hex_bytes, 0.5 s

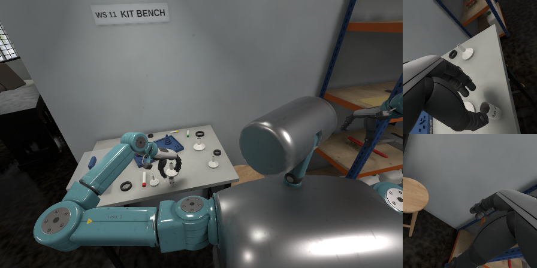R 570 393 573, 0 100 0, -7 0 100, 96, tips 15 -12 123, 21 106 124, 4 106 125. L -150 533 553, 0 100 0, -78 0 -63, 42, tips 15 -18 125, 21 -75 125, 4 -75 126. Base. Camera 616, -2 53 85, 100 4 0

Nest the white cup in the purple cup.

8008008008008008000008008008008008008008008008008077FF87B8008008008F0800800800800800800800800800800800800
